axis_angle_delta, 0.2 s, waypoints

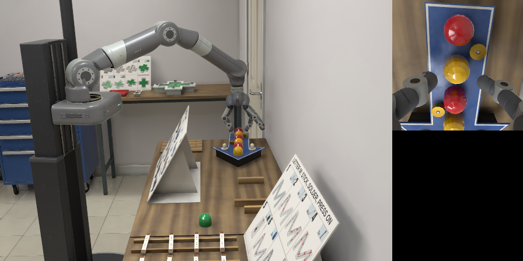R 642 420 101, 3 0 -100, 100 9 3, 52, tips 0 -39 176, 30 113 166, 0 37 178, -30 112 167. Base. Camera 872 -1678 700, -20 94 -28, 98 20 -3

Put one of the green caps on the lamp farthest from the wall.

position: 0.2 -3.0 3.0; rotation: -0.41 0.80 0.44 0.3; gripper: 5.4; thumb: 0.0 -0.1 0.0; index: 0.0 1.0 -0.8; middle: 0.0 0.1 0.0; ring: 0.0 1.1 -0.9
base: 0.0 0.0 0.0
